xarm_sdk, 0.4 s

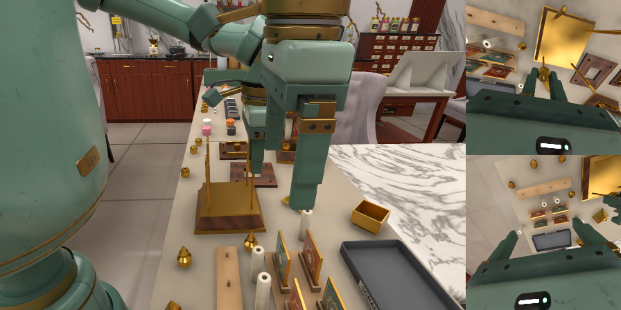R 399 -99 257, 0 0 -100, 0 100 0, 110. L 402 98 151, 0 0 -100, 0 100 0, 24. Base. Camera 325 -337 386, 7 89 -44, 100 -7 2
right.set_servo_cartesian([399.2, -99.4, 257.0, 180.0, -0.1, -180.0])
right.set_gripper_position(850)
left.set_servo_cartesian([402.0, 98.3, 150.8, -180.0, -0.1, -180.0])
left.set_gripper_position(188)
base.move(0.0, 0.0, 0.0)

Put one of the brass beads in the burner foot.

right.set_servo_cartesian([399.2, -99.2, 257.0, 180.0, -0.1, -180.0])
left.set_servo_cartesian([403.4, 98.6, 141.1, -180.0, 0.0, -180.0])
left.set_gripper_position(149)
